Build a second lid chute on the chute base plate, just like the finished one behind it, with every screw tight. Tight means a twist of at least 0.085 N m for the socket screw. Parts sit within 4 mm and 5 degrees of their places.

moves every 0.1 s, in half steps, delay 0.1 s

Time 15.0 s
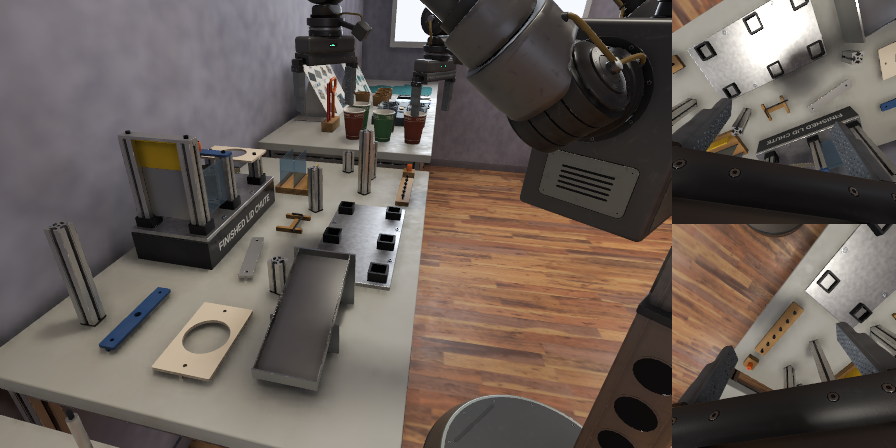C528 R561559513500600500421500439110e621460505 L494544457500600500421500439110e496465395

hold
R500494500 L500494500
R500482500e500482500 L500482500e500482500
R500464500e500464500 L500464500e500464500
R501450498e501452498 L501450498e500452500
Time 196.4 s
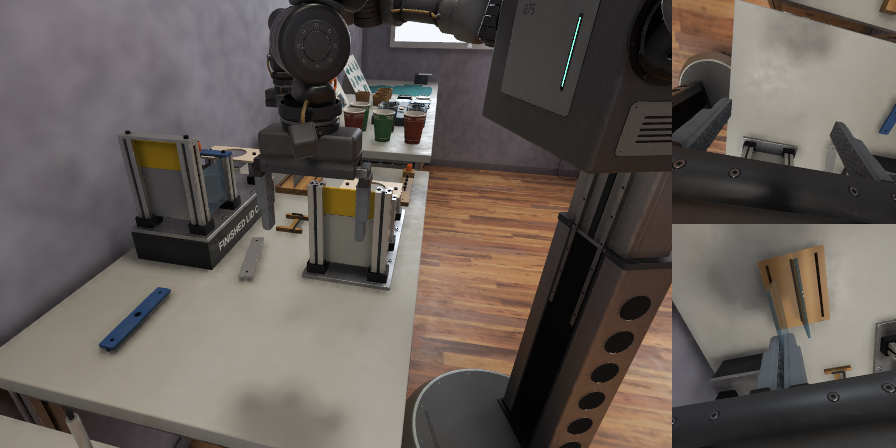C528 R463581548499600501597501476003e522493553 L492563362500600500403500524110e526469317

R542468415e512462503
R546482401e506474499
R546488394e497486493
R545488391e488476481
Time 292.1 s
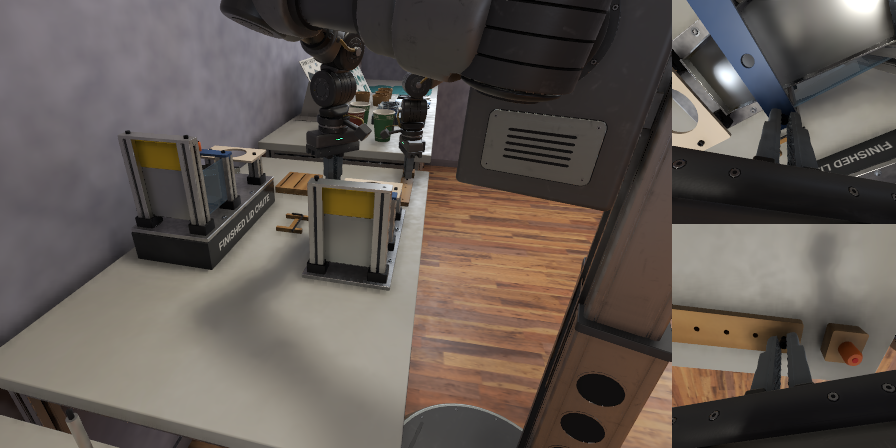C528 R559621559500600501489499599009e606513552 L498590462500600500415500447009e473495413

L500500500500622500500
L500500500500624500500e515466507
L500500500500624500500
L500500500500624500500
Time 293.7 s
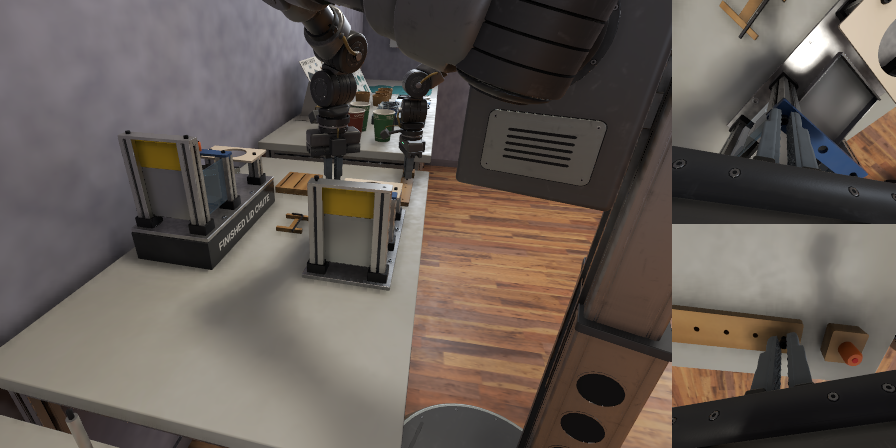C528 R559621559500600501489499599009e606513552 L498590463500600500599500517009e478485415

L500498500500624500500e498500499
L500498500502624501500e500500500
L498498499502624501500e503498502
L498498499500624500500e500500500
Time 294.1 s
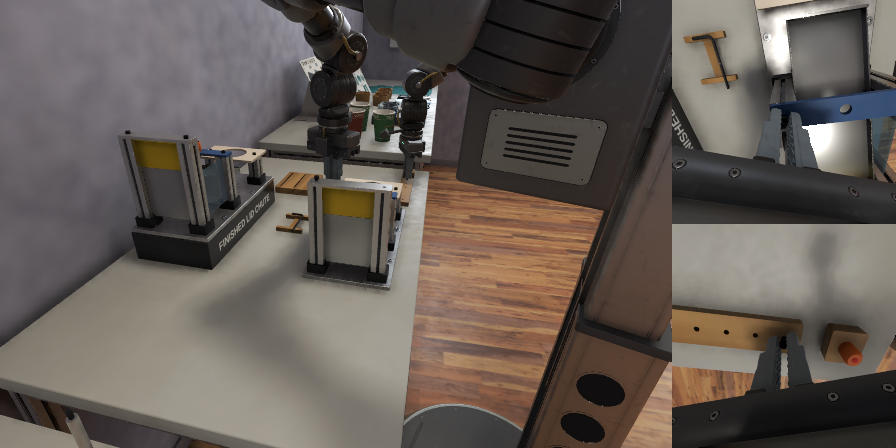C528 R559621559500600501489499599009e606513552 L498590463500600500576500435009e478485415

L500498500499624502500e502498501
L500498500499624502500e502498501
L500498500500626500500
L498498499500616500500
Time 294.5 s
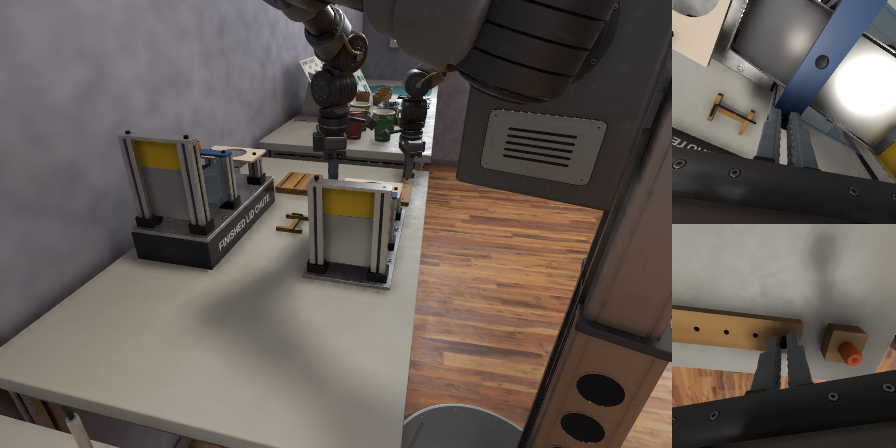C528 R559621559500600501489499599009e606513552 L498590463500600500497500400009e478485415

L498498499500576500500
hold
L500498500
hold
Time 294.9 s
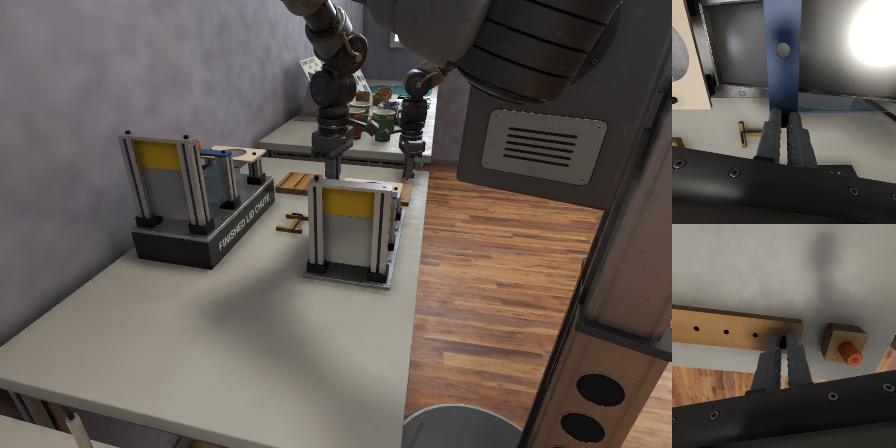C528 R559621559500600501489499599009e606513552 L498590463500600500454500411009e480482416

hold
hold
hold
L501496498
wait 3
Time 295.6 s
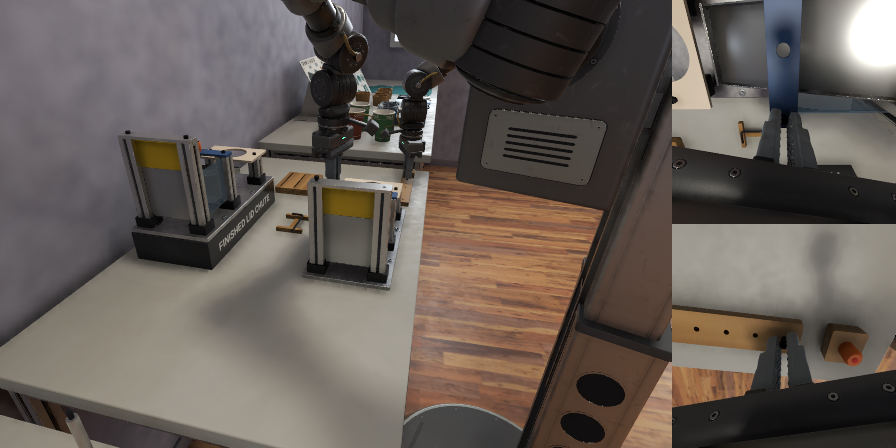C528 R559621559500600501489499599009e606513552 L498590462500600500454500411009e480482416

L500498500500452500511
L500500500500404500500
L498502499500380500500
L498502499500380500500
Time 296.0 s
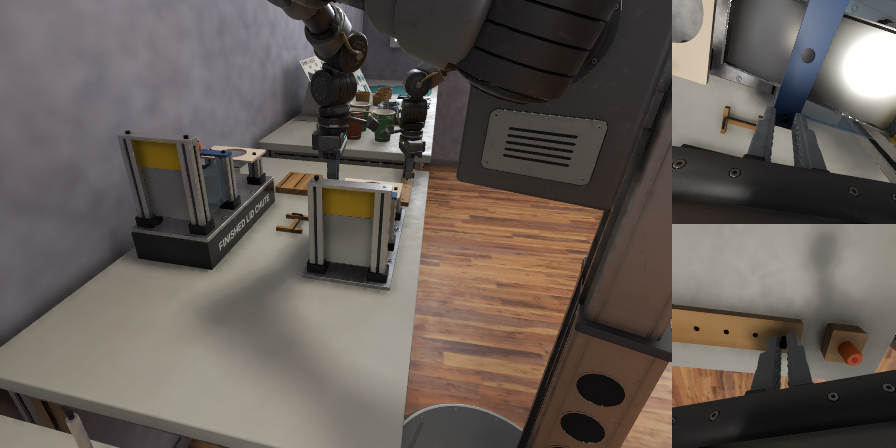C528 R559621559500600501489499599009e606513552 L498590463500600500496500400020e478484415

L500500500500378500500
L503500499500378500500
L501500498500378500500
L500500500500378500500
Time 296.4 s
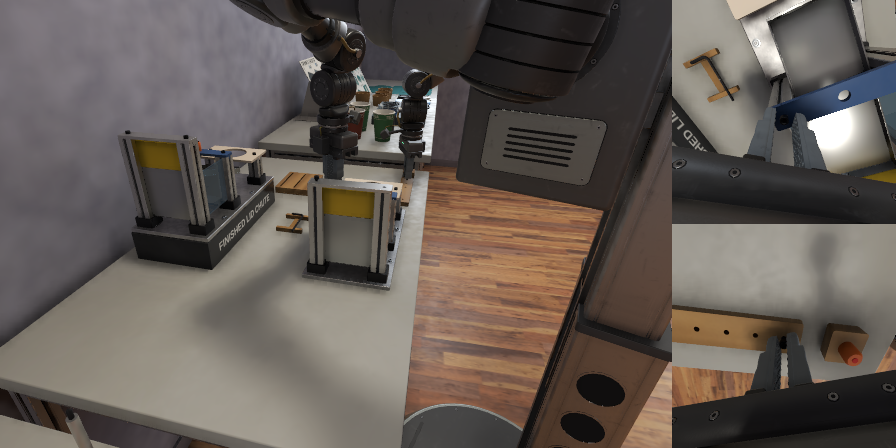C528 R559621559500600501489499599009e606513552 L498590462500600500574500433020e475491414

L500500500500380500500
L500500500502378501500e495516497
L501500498502378501500e500504500
L500500500500378500500e502496501
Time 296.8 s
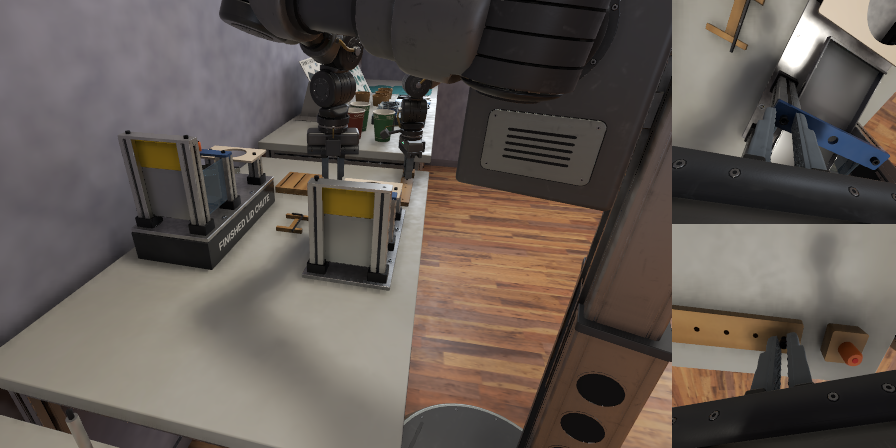C528 R559621559500600501489499599009e606513552 L498590462500600500599500513020e473496412

L500500500500378500500e500498500
L500500500500378500500e502494501
L500498500500378500500
L500500500500378500500e500496500
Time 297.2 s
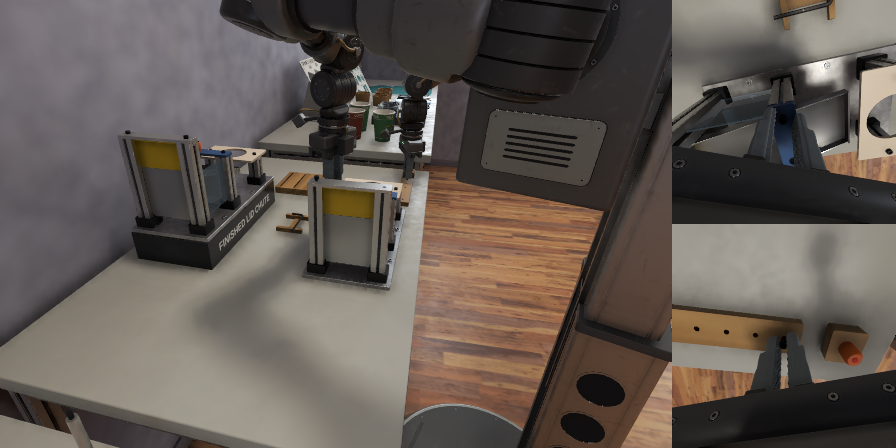C528 R559621559500600501489499599009e606513552 L498590463500600500554500584020e473496413

L501500498500378500500
L501498498500378500500e502496501
L501500498500378500500e498502499
L498500499500378500500e502496501
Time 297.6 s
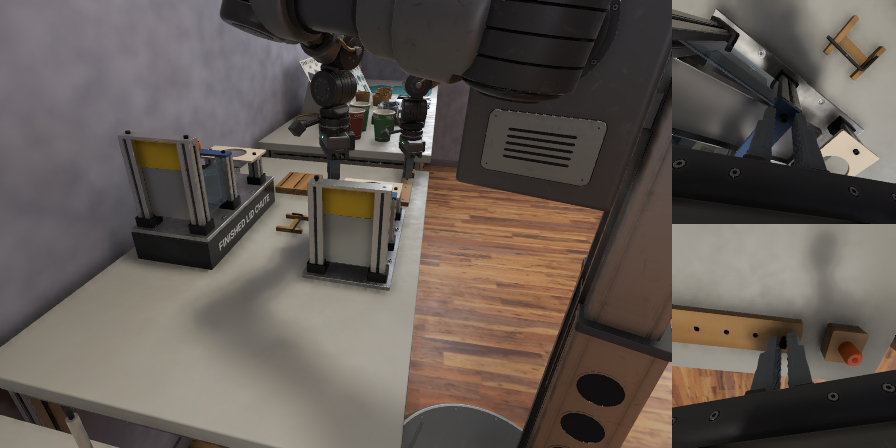C528 R559621559500600501489499599009e606513552 L498590462500600500470500595020e473497413

L500500500500378500500e498500499
L500500500500378500500e500496500
L500500500500378500500e498500499
L500500500500378500500e500498500
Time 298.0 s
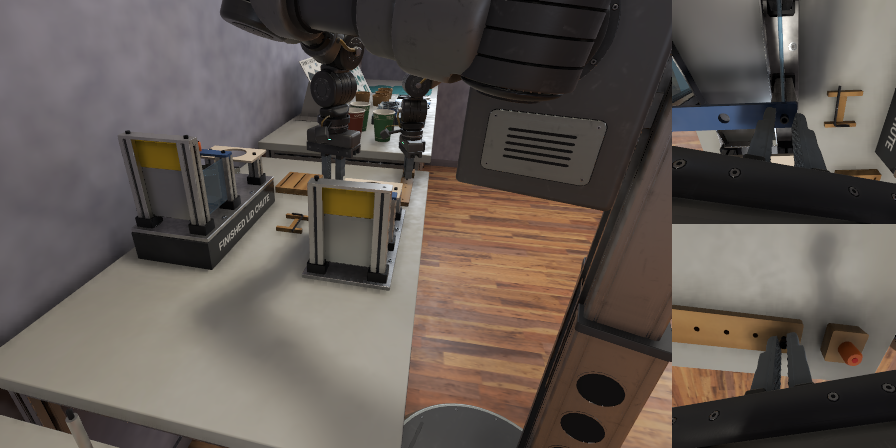C528 R559621559500600501489499599009e606513552 L498590462500600500408500538020e473496413

L500500500500378500500
L500500500500386500480e493514496
L500500500500426500500
L499500497500472500500
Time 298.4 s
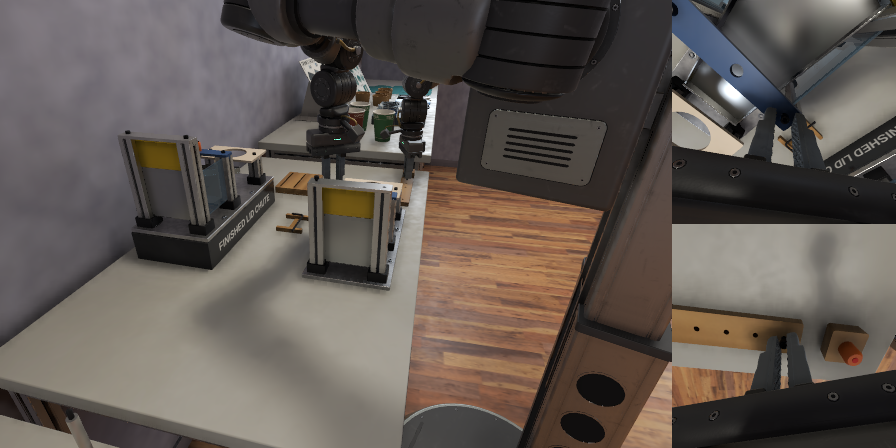C528 R559621559500600501489499599009e606513552 L498590463500600500409500459011e473498413

L501500498
L501500498500508500500
L500500500500550500500
L500500500500596500500
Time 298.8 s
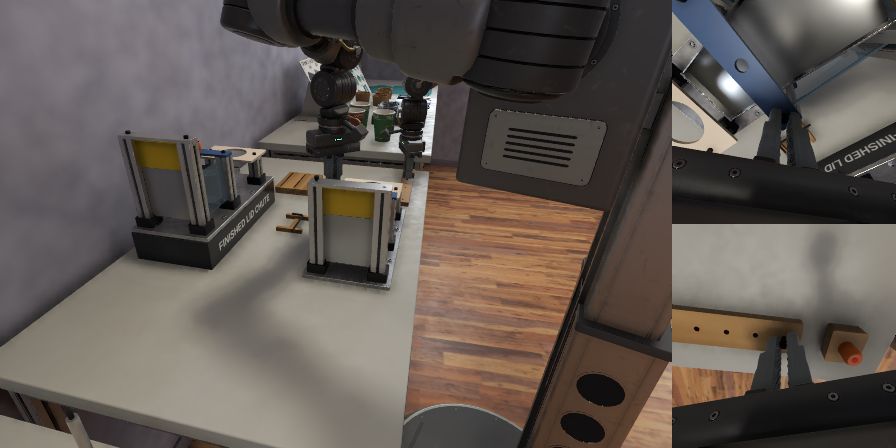C528 R559621559500600501489499599009e606513552 L498590462500600500409500458008e472498412

L500500500500620500500
L500500500500622500500e512468508
L500500500500622500500
L500500500500624500500
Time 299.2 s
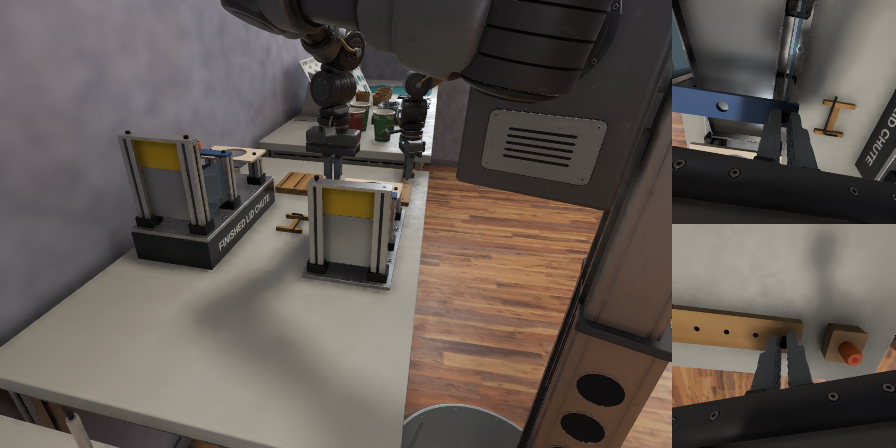C528 R559621559500600501489499599009e606513552 L498590463500600500408500540008e474494413

L501500498500626500500e516468508
L498500499500624500500
L498500499500624500500
L500498500500624500500e508482503
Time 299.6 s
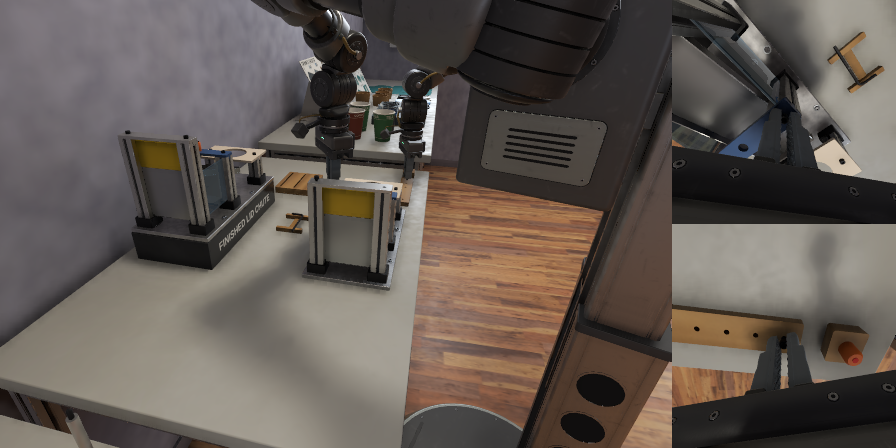C528 R559621559500600501489499599009e606513552 L498590462500600500473500596008e477487415

L500498500500624500500e502498501
L498498499500624500500
L498500499500624500500e498500499
L500498500502624501500e500500500
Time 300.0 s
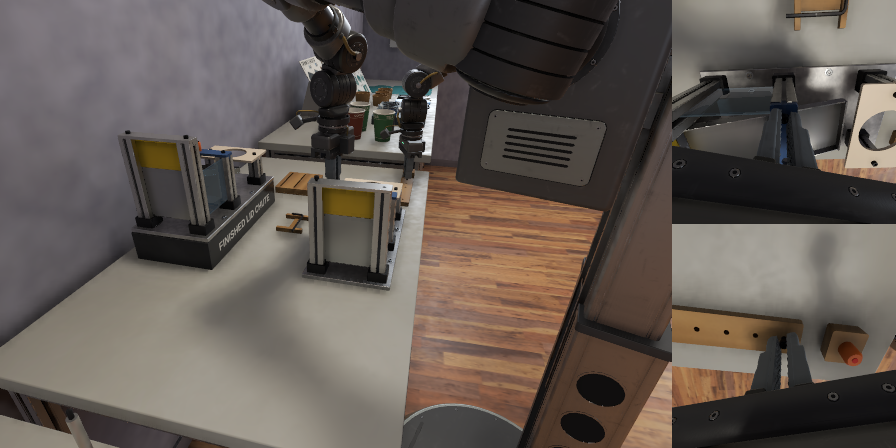C528 R559621559500600501489499599009e606513552 L498590462500600500558500581008e478485415

L499498502500624500500e500500500
L500498500500624500500e498504499
L500498500500624500500
L500498500500624500500e498500499
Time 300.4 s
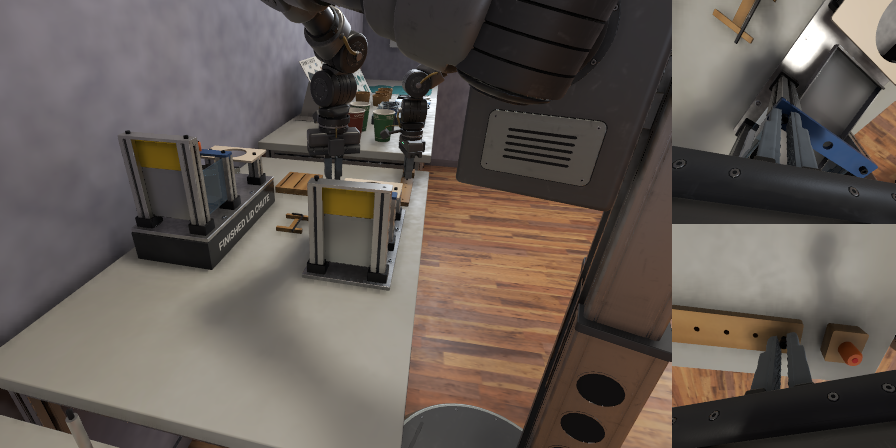C528 R559621559500600501489499599009e606513552 L498590462500600500600500507008e478485415

L500498500500626500500e498500499
L500500500500626500500e498500499
L500500500500624500500e500500500
L500498500500624500500e498500499
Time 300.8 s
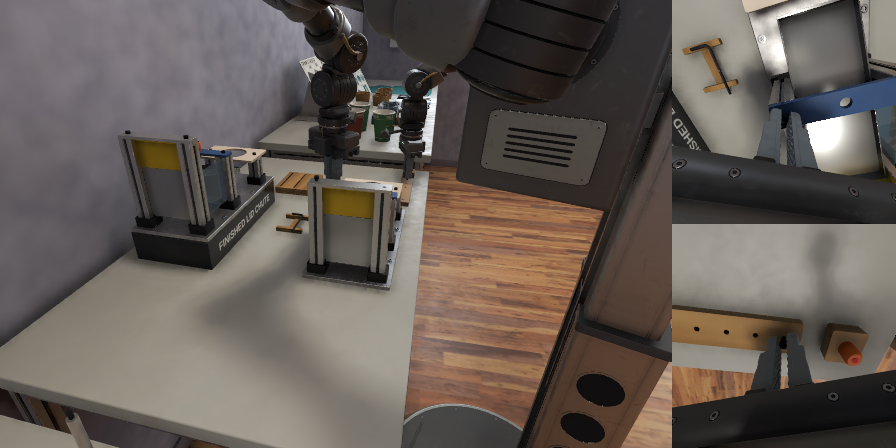C528 R559621559500600501489499599009e606513552 L498590463500600500568500426008e478485415

L500498500500624500500e498500499
L500498500500622500500
L500500500500624500500
L501500498500618500500
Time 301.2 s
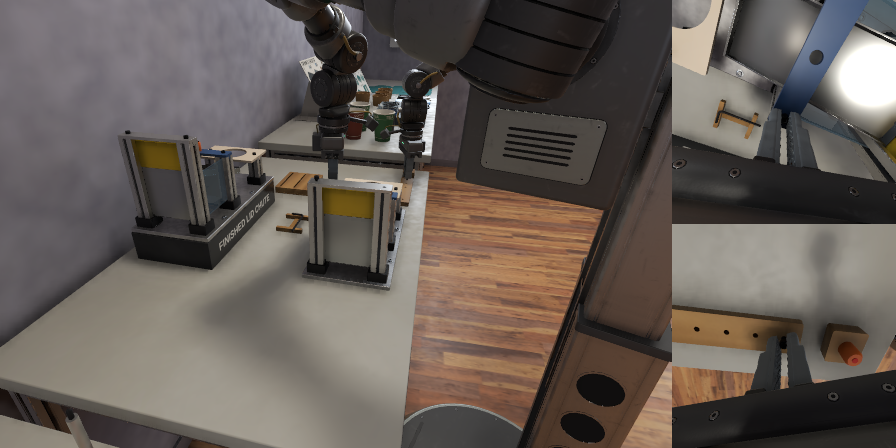C528 R559621559500600501489499599009e606513552 L498590463500600500486500401008e479484416

L501498498500576500500
hold
L500498500500504500500
hold
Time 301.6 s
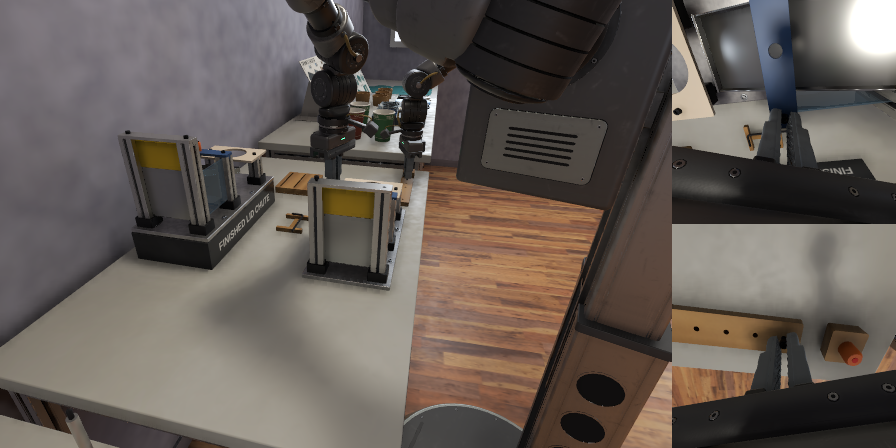C528 R559621559500600501489499599009e606513552 L498590462500600500444500417008e481480417

L500498500500492500512
L500500500500450500500
L500500500500406500500
L498500499500382500500
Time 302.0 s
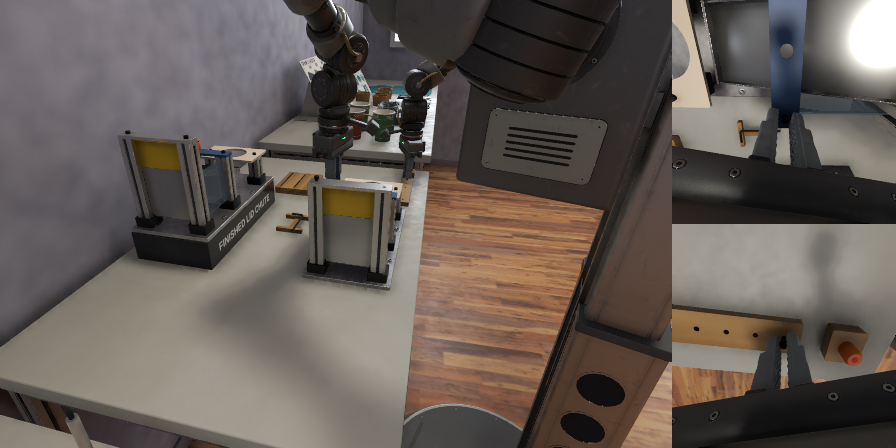C528 R559621559500600501489499599009e606513552 L498590463499600500465500406020e481481416

L499502497500376500500
L501502498500376500500
L500500500500376500500
L500500500502378501500
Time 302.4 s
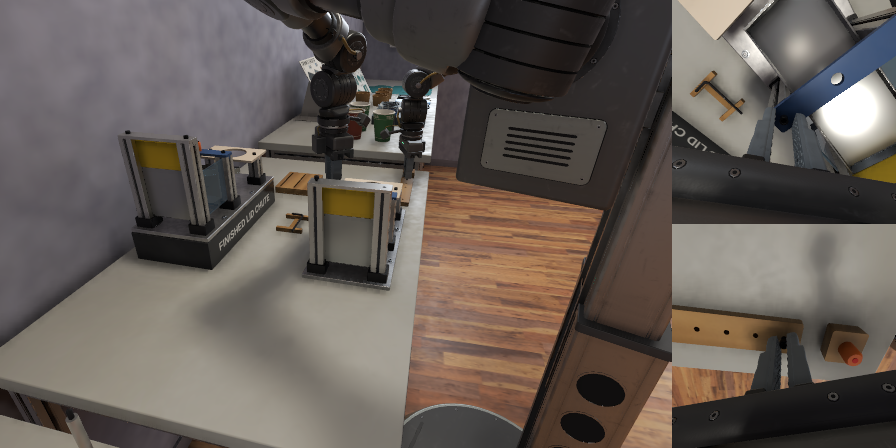C528 R559621559500600501489499599009e606513552 L498590462500600500550500413020e476488415

L500500500502378501500
L498500499500376500500
L501500498500376500500
L501500498500376500500e497510498
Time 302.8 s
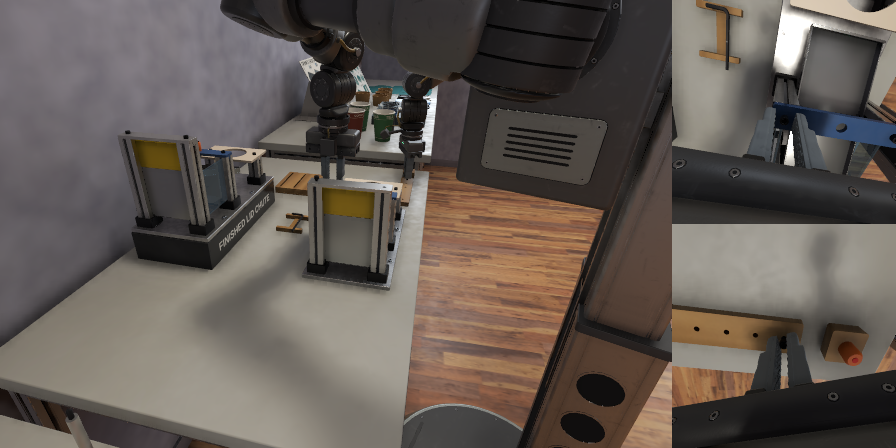C528 R559621559500600501489499599009e606513552 L498590462500600500599500484020e473495413

L500500500500376500500e500500500
L500500500500376500500e503492502
L500500500500376500500
L500498500500378500500e502498501
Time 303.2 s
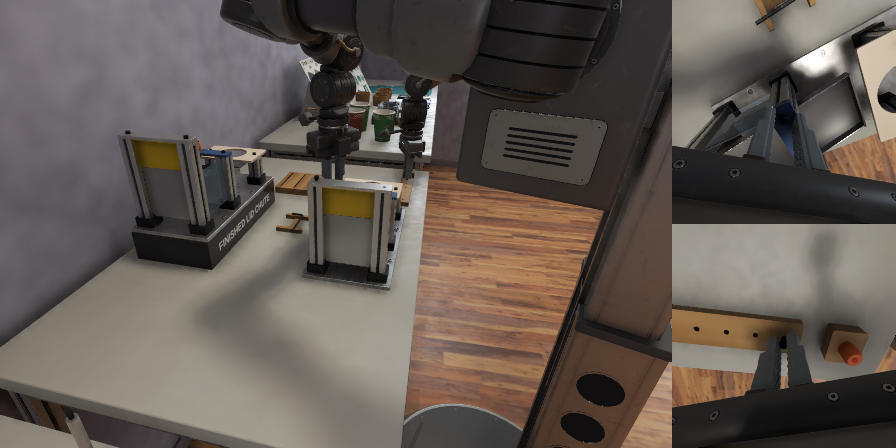C528 R559621559500600501489499599009e606513552 L498590463500600500575500566020e473496413

L498500499500376500500e502496501
L501500498500376500500e502494501
L501500498500376500500e500502500
L500498500500376500500e500502500
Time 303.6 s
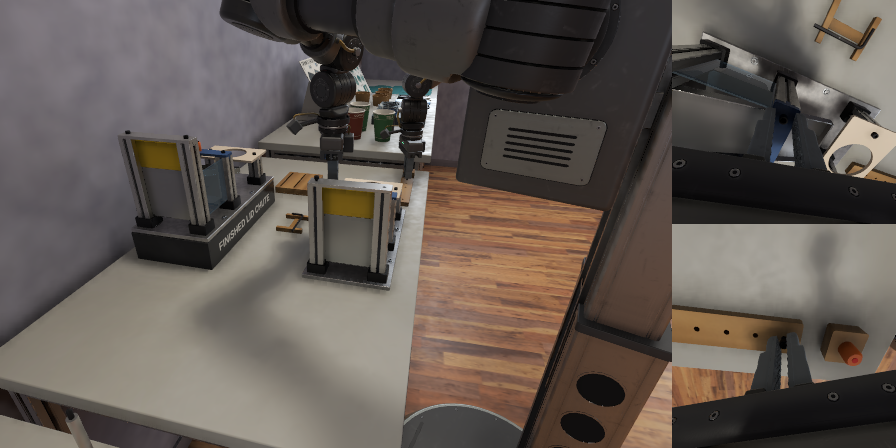C528 R559621559500600501489499599009e606513552 L498590462500600500496500600020e473496413

L498500499500376500500e500504500
L498500499500376500500e500500500
L500500500500376500500e500496500
L500498500500376500500e500498500
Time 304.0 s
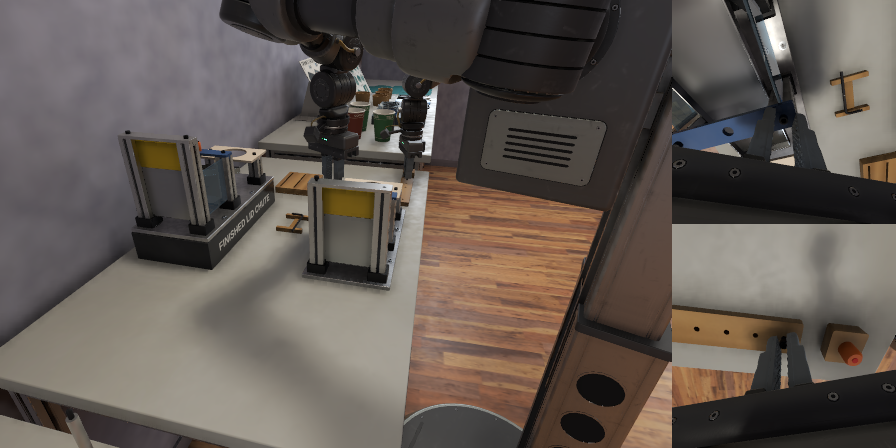C528 R559621559500600501489499599009e606513552 L498590462500600500420500560020e473497412

L501500498500376500500e500502500
L500500500500376500500e498502499
L500500500500384500480
L500500500500426500500
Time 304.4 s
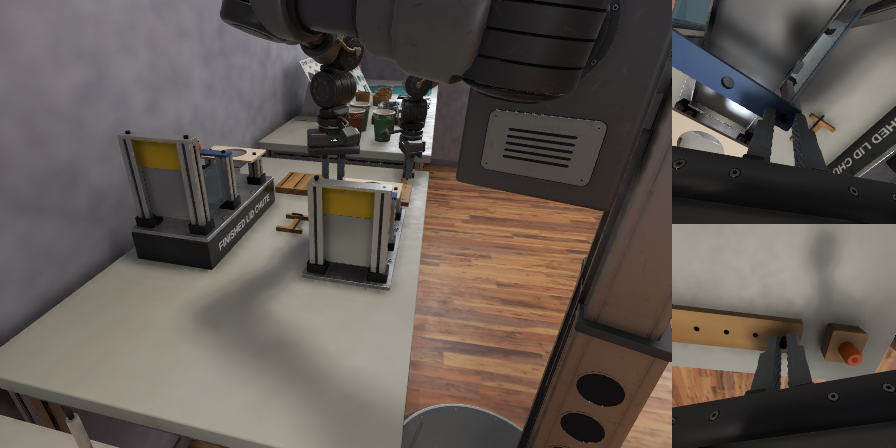C528 R559621559500600501489499599009e606513552 L498590463500600500403500477020e473497413

L501500498500470500500
hold
L500498500500500500500
hold
L501500498500508500500
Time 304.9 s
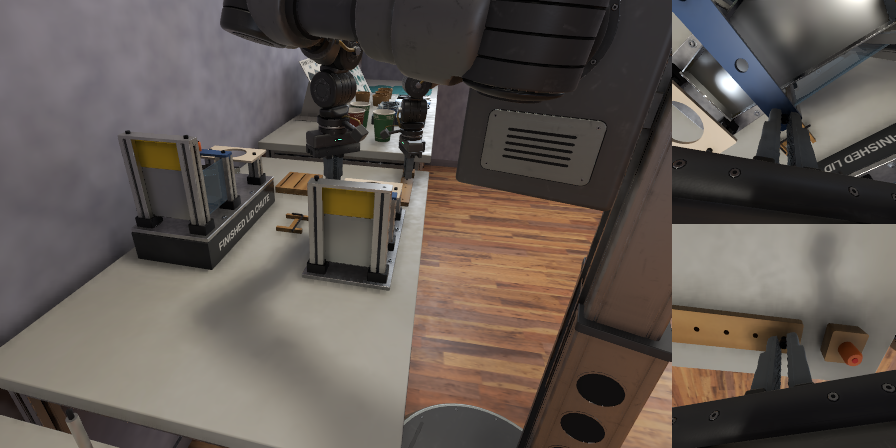C528 R559621559500600501489499599009e606513552 L498590463500600500411500455009e472499412

L501500498500550500500
L500498500500594500500e508472505
L500498500500618500500
L500498500500624500500
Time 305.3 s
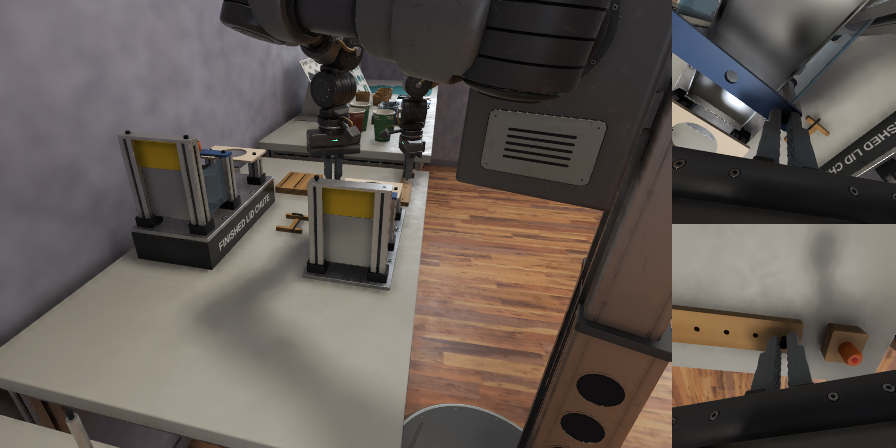C528 R559621559500600501489499599009e606513552 L498590462500600500401500487009e473496413

L500498500500626500500e513464506
L500498500500624500500
L501498498500624500500
L500498500500624500500e516468508
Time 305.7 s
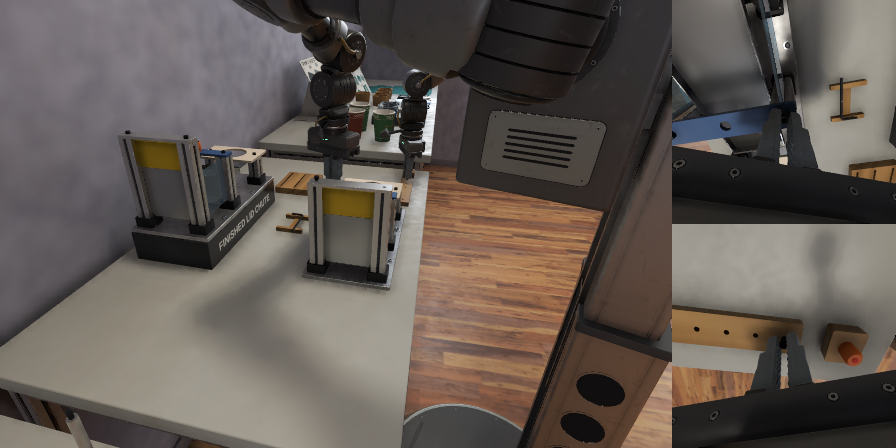C528 R559621559500600501489499599009e606513552 L498590463500600500427500569009e476490414

L500498500500624500500e511476505
L500498500500622500500
L498498499500624500500e500498500
L498498499500624500500e495506497
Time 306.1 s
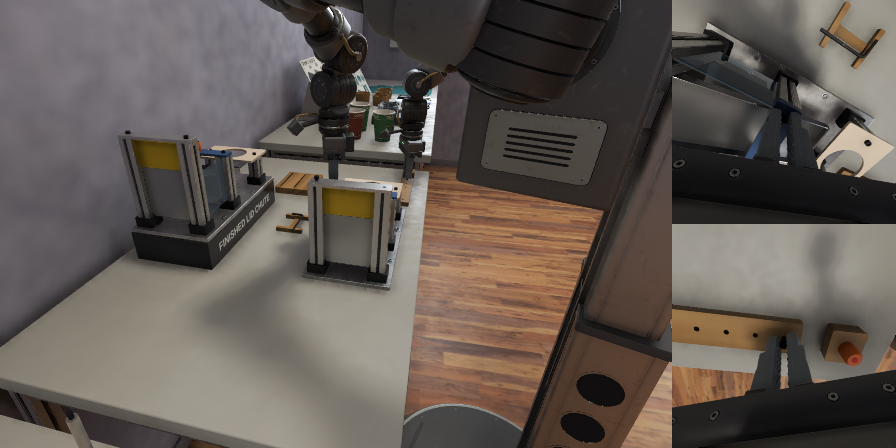C528 R559621559500600501489499599009e606513552 L498590463500600500507500600009e478485415

L498498499502626501500e497502498
L500498500502624501500e498502499
L500498500500624500500
L500498500500624500500e502500501
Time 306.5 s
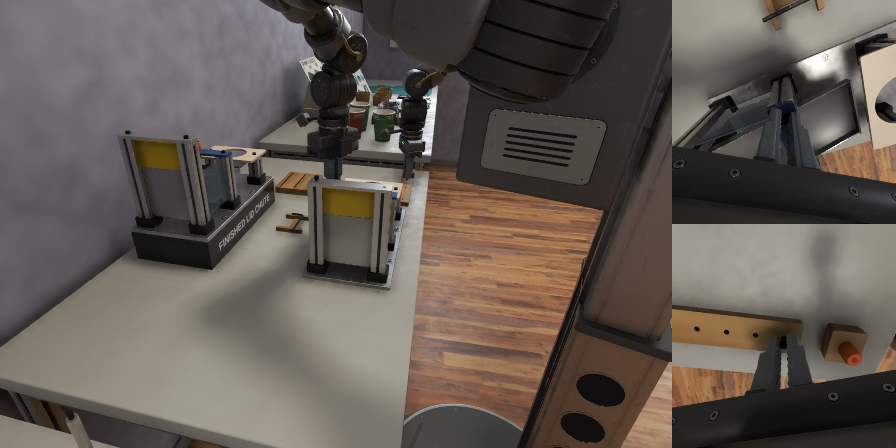C528 R559621559500600501489499599009e606513552 L498590462500600500582500557009e478485415

L500498500500626500500e497504498
L500498500500624500500
L500498500500624500500e500500500
L500498500500624500500e498500499
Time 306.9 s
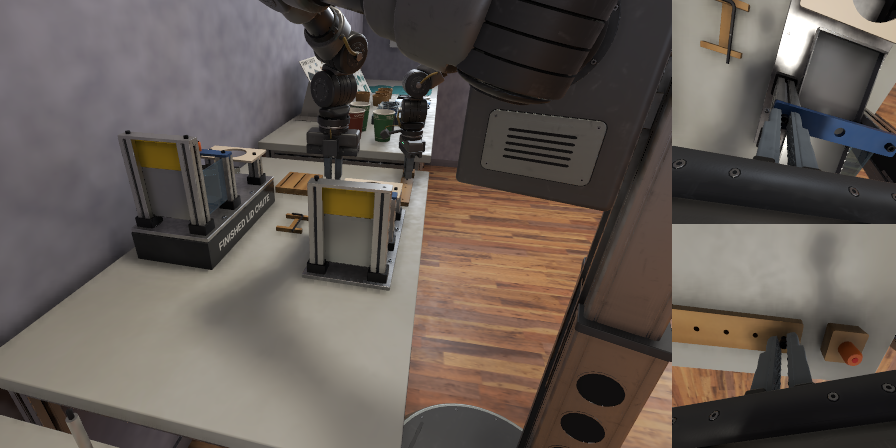C528 R559621559500600501489499599009e606513552 L498590463500600500596500472009e478485415

L498500499500626500500e498500499
L498500499500624500500e500500500
L500498500500624500500e503498502
L500498500500624500500
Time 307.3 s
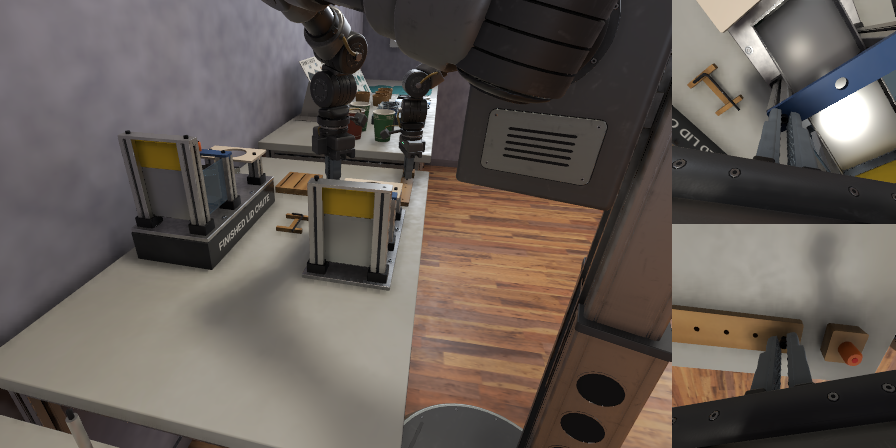C528 R559621559500600501489499599009e606513552 L498590463500600500539500408009e478485415

L501498498500624500500
L501498498500618500500
L501498498500576500500
L500498500500530500500
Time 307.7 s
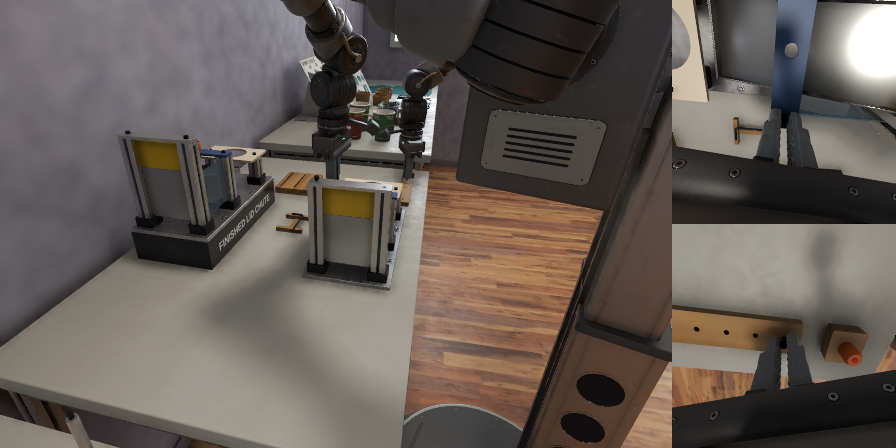C528 R559621559500600501489499599009e606513552 L498590462500600500455500411009e481481417

hold
hold
L500500500500450500511
L500500500500400500500
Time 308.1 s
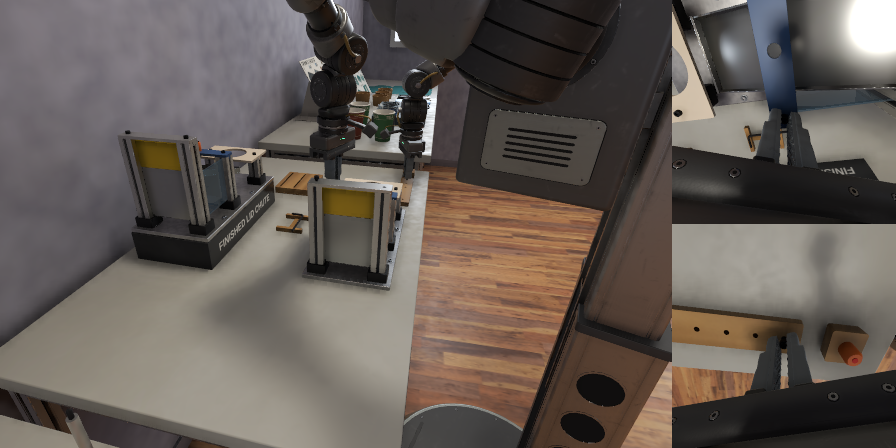C528 R559621559500600501489499599009e606513552 L498590462500600500443500418009e482480417

L500500500500378500500
L498500499500376500500
L499500497500378500500
L501500498500376500500
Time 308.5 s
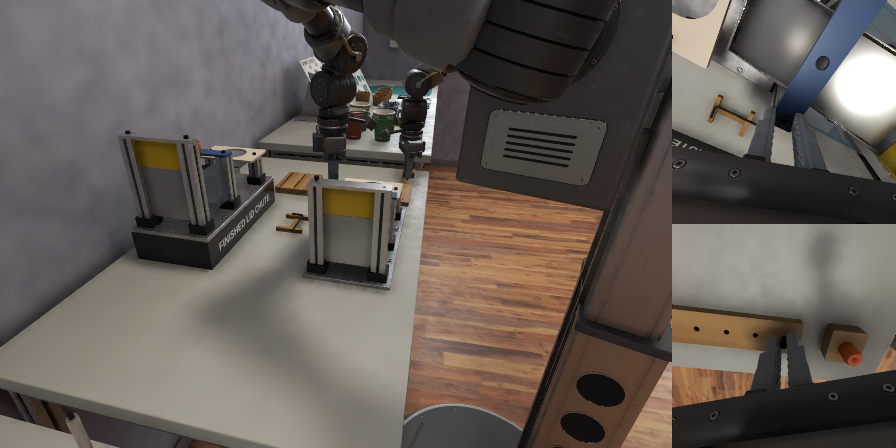C528 R559621559500600501489499599009e606513552 L498590463500600500518500402020e478486415

L502500501500376500500
L500500500500376500500
L498500499500376500500
L500500500500376500500e492524495
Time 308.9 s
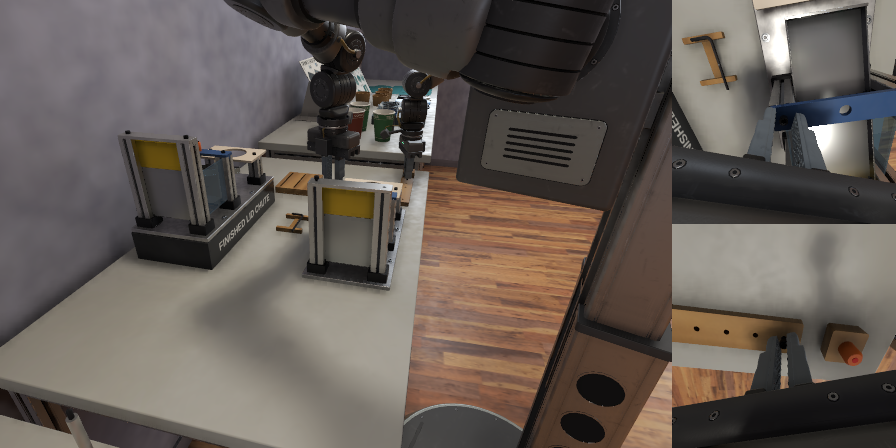C528 R559621559500600501489499599009e606513552 L498590463500600500587500451020e474493413

L500500500499376502500e497512498
L501500498499376502500e498504499
L501500498500376500500e498502499
L500500500500376500500e498500499
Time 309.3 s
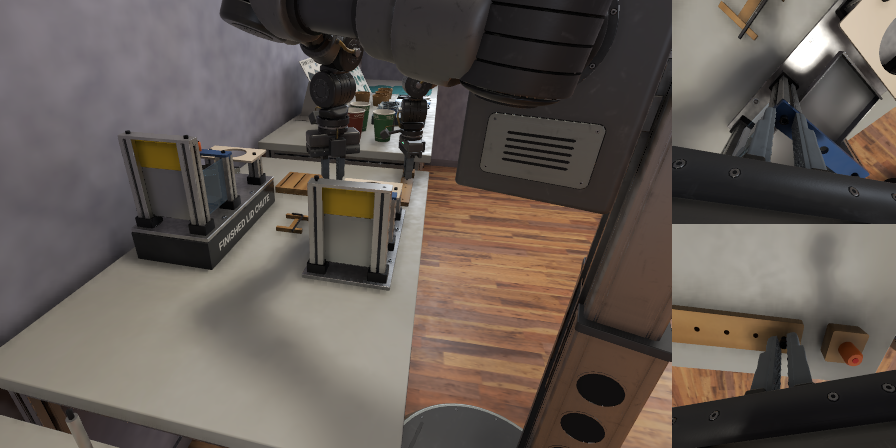C528 R559621559500600501489499599009e606513552 L498590462500600500593500538020e473496413

L500500500500376500500e502494501
L500500500500376500500
L500498500500376500500e500498500
L500500500500378500500e500498500
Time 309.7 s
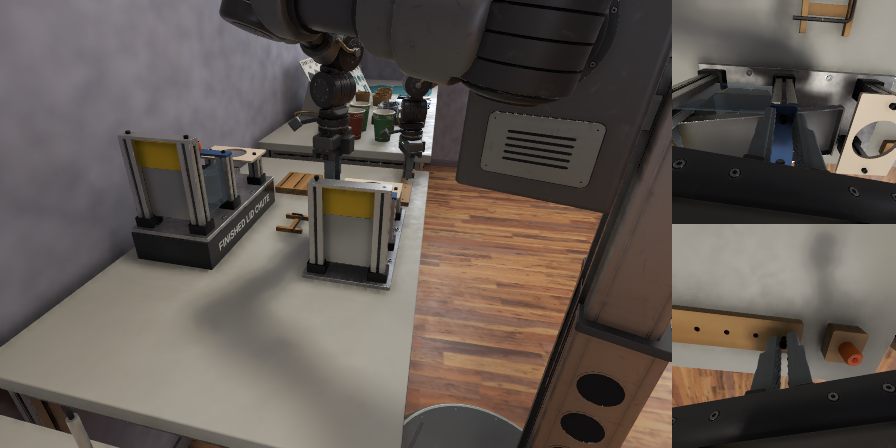C528 R559621559500600501489499599009e606513552 L498590463500600500529500596020e473497412

L500500500500376500500e502490501
L501500498500376500500
L498498499500376500500e500498500
L498500499500376500500
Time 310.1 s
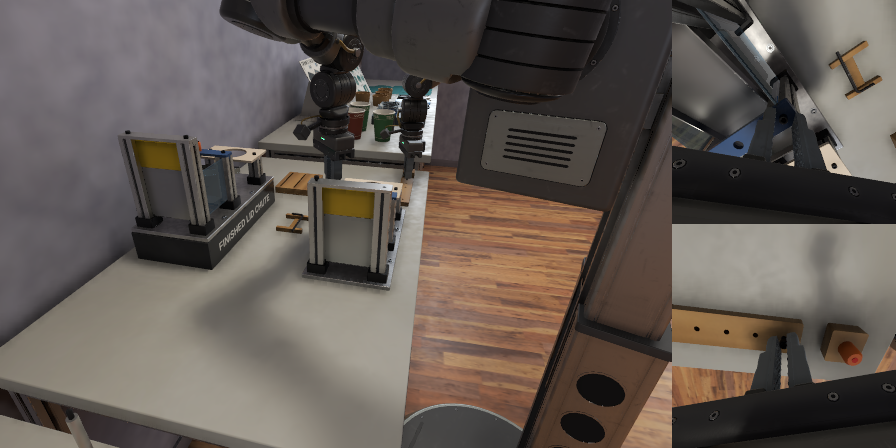C528 R559621559500600501489499599009e606513552 L498590463500600500444500583020e473497412

L500500500500376500500e502498501
L501502498500376500500e500496500
L500500500500376500500e502492501
L500498500500384500480
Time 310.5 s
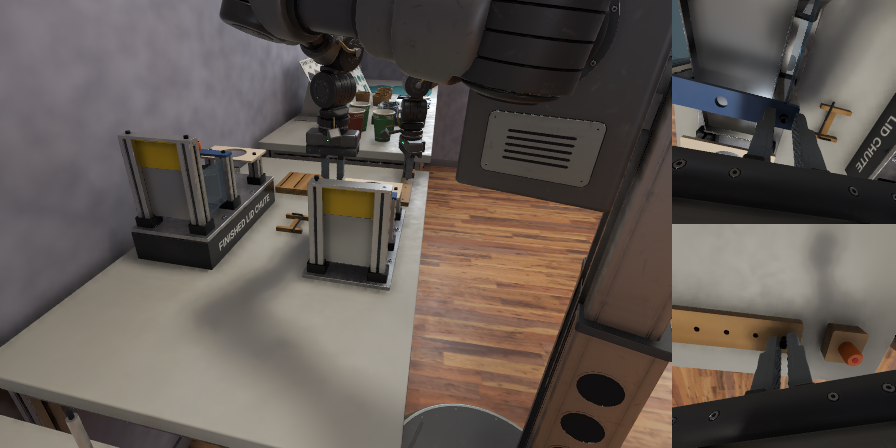C528 R559621559500600501489499599009e606513552 L498590462500600500400500509020e473497413

L500500500500424500500
hold
hold
L501500498500508500500
